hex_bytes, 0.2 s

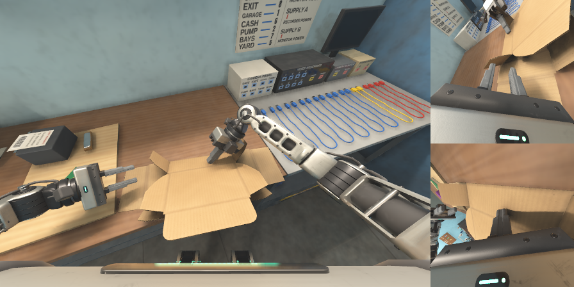R -17 459 285, -58 75 -32, 75 65 14, 0. L -261 418 206, 81 32 50, 14 72 -68, 31. Base. Head 0 52. Camera 497, 0 79 62, 100 0 0

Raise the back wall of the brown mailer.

800800800800800800FFF800800800800800800B8E800800800800800
